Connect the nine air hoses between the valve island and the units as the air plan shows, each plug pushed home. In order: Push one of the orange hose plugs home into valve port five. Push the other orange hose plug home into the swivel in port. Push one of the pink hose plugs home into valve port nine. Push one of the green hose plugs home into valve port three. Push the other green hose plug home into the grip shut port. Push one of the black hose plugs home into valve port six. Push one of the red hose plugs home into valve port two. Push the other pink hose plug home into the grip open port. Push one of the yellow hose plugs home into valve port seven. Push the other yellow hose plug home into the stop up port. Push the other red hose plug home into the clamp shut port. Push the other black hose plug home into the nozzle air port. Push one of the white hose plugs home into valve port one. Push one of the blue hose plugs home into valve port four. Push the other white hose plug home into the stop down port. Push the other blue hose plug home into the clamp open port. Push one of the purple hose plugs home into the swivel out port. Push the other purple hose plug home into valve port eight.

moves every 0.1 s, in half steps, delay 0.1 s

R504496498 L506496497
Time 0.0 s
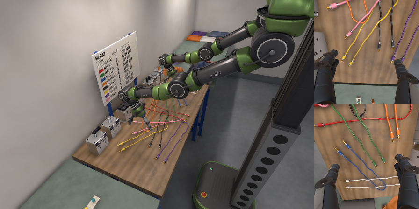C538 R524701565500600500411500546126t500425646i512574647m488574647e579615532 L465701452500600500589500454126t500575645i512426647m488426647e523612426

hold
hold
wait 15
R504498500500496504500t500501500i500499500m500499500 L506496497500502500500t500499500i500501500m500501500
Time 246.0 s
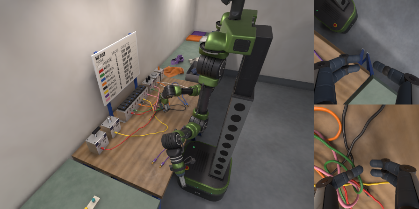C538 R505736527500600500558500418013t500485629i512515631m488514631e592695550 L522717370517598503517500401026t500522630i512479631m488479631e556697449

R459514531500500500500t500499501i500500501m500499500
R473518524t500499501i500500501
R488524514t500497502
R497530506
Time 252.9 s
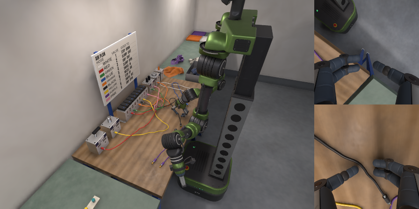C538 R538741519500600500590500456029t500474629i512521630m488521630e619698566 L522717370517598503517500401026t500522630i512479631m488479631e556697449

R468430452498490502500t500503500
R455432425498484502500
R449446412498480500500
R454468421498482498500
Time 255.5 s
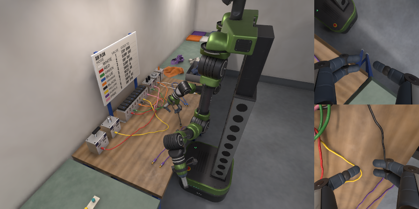C538 R523722504497600499600503494026t500477629i512521630m488521630e609698551 L526717367518598502517499401026t500522630i512479631m488479631e562697446

B468501500
B484501500
hold
hold
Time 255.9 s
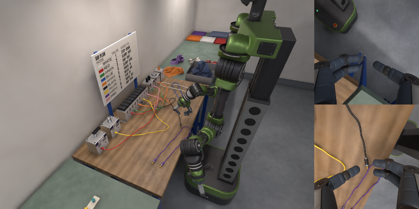C538 R539721497495600500600505494026t500477629i512521630m488521630e621697544 L542717360516599503517500401026t500522630i512479631m488479631e574697440

hold
hold
hold
hold
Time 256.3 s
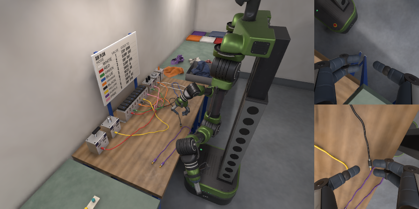C538 R535722498496600500600504494026t500477629i512521630m488521630e620697545 L538717361518598503517500401026t500522630i512479631m488479631e574697440

hold
hold
hold
hold
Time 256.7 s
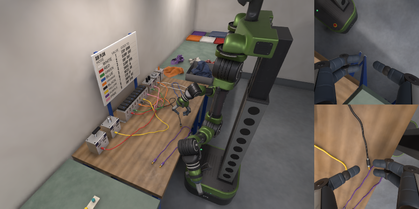C538 R536721498496600500600504494026t500477629i512521630m488521630e621697545 L539717361517598503517500401026t500522630i512479631m488479631e574697440

hold
hold
R503528488500498496500t500505500i500495500m500495500
R501556476499498490500
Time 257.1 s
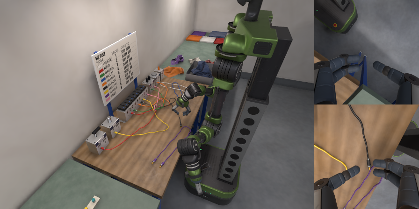C538 R536721498496600500600504494026t500477629i512521630m488521630e620697545 L539717361517598503517500401026t500522630i512479631m488479631e574697440

R502580466500498486500t500505500m500495500
R502584464500498486500t500505500i500495500m500495500
R502574468499498488500t500502500i500499500m500499500
R503562473499498490500t500506497i500495498m500496498
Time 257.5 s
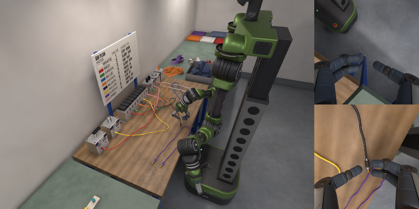C538 R536732493502600500600498496015t500483629i512516630m488515630e619697543 L539717361517598503517500401026t500522630i512479631m488479631e574697440

R502546482t500502499i500499499m500499499
R503534490t500506497i500496498m500495498
R502522498t500500501i500500501m500500501
Rt500503499i500497500m500497500
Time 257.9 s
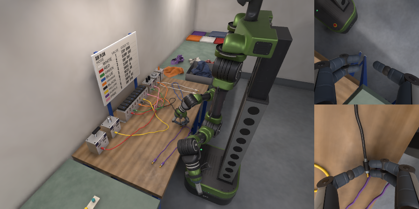C538 R536740490507600500600493496008t500487628i512513629m488513629e617697541 L539717361517598503517500401026t500522630i512479631m488479631e574697440

Rt500498503i500501502m500501502
R504502501t500497503
hold
Rt500497502
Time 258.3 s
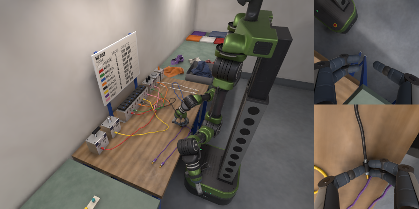C538 R536741489507600499600493496008t500488629i512512630m488512631e617697542 L539717361517598503517500401026t500522630i512479631m488479631e574697440

hold
R498502502
R490504501
R480504502t500501500
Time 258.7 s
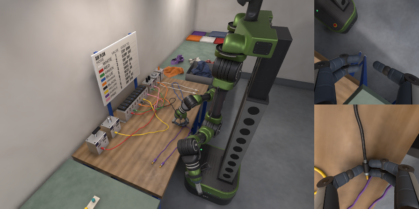C538 R536742489507600499600493496011t500485631i512513631m488513631e617697542 L539717361517598503517500401026t500522630i512479631m488479631e574697440

R474504501t500501500
R470504504i500499500
R468502502
R470502504
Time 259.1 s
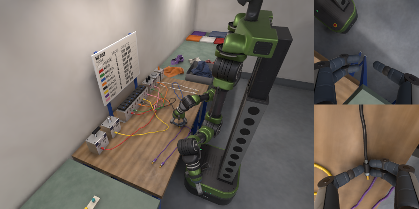C538 R532742489507600499600493497010t500486630i512514631m488513631e615696540 L539717361517598503517500401026t500522630i512479631m488479631e574697440

Rt500500499i500498499m500499499
R490502503
hold
Rm500499500
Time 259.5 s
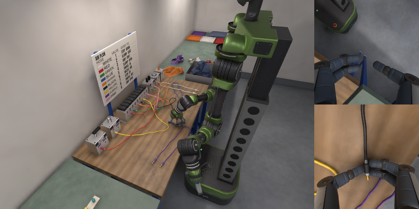C538 R529742490507600499600493496010t500486629i512513630m488513630e612696539 L539717361517598503517500401026t500522630i512479631m488479631e574697440

Ri500498500
Rt500497500i500501500m500502500
Rt500492500i500506500m500507500
R500496500t500491501i500507500m500508500
R502492498499500510500t500492501i500506500m500505500
R503486496500500520500t500494501i500503500
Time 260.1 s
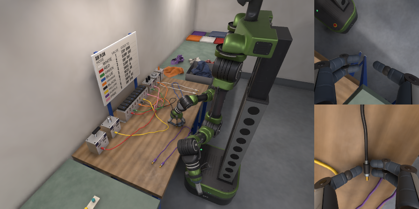C538 R529742490507600500600493496019t500481629i512517630m488518630e612696539 L539717361517598503517500401026t500522630i512479631m488479631e574697440

R506492497501498522500t500499500
R506500497t500502500
R504510501t500503500
R502514502
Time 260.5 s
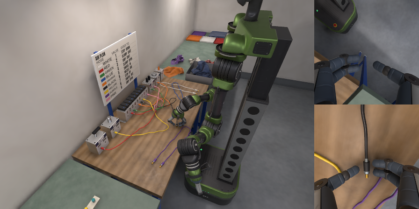C538 R529741489497600500600503497026t500477630i512520630m488520630e616697541 L539717361517598503517500401026t500522630i512479631m488479631e574697440

R500512502
hold
hold
Ri500499500m500499500
hold
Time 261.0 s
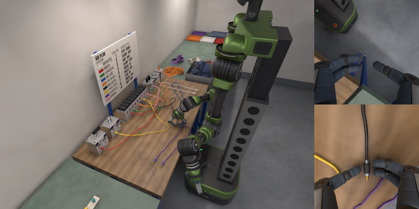C538 R529743489496600500600504497023t500480629i512520630m488520630e616697541 L539717361517598503517500401026t500522630i512479631m488479631e574697440

Ri500499501
Rt500504501i500495501m500495501
hold
Rt500505500i500495500m500495500
Rt500505500i500495500m500495500
Rt500505500i500495500m500495500
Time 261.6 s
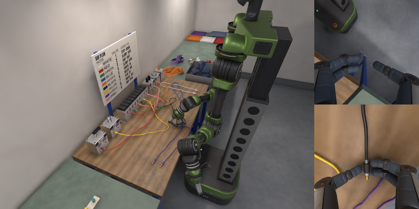C538 R529743489496600500600504497015t500483629i512515631m488515631e616697541 L539717361517598503517500401026t500522630i512479631m488479631e574697440

Rt500500501i500498500m500495500
Rt500501499i500499499m500499499
R504506501t500507496i500495497m500495497
R504498501500502500500t500512492i500491495m500492495
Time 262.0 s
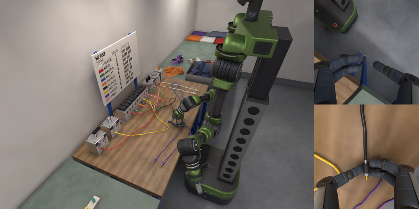C538 R529743489496600500600504497011t500485629i512513631m488512631e616697541 L539717361517598503517500401026t500522630i512479631m488479631e574697440

R504478501t500514491i500489494m500490494
R502444502498502502500
R498400500497502504500t500512493i500489494m500489494
R496374513495508507500
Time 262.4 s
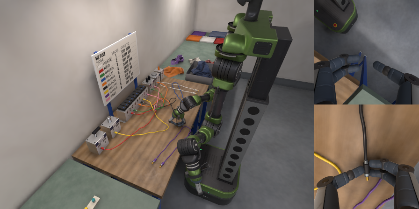C538 R529740489496600500600504496008t500488627i512513630m488512630e616697541 L539717361517598503517500401026t500522630i512479631m488479631e574697440

R495378543497516504500t500511494
R498406581500526500500
R501444621503536496500
R500474651505544491500
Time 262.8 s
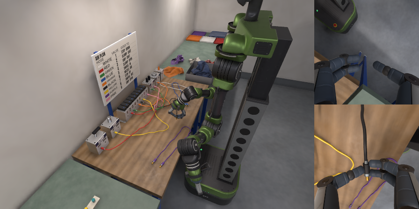C538 R528722494493600498599507489007t500488627i512513630m488512630e615697541 L539717361517598503517500401026t500522630i512479631m488479631e574697440

R498490667503550492500
R495496676503554494500
R494496678501558496500
R494496678502560498500
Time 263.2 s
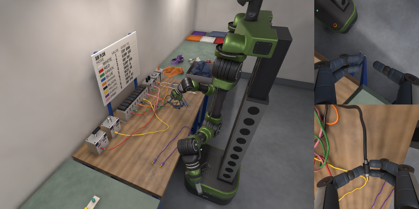C538 R527718519497600500593503465007t500488627i512513630m488512630e617697545 L539717361517598503517500401026t500522630i512479631m488479631e574697440

R492498678502560500500
R492500678502560500500
R492500678502558500500
R491498676502558500500
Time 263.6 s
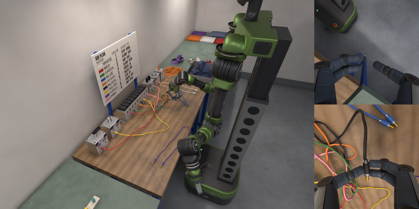C538 R526718547498600501577502436007t500488627i512513630m488512630e618697549 L539717361517598503517500401026t500522630i512479631m488479631e574697440

R491496676502558500500
R492498678502560500500
R492498678502560500500
R492500680502560498500
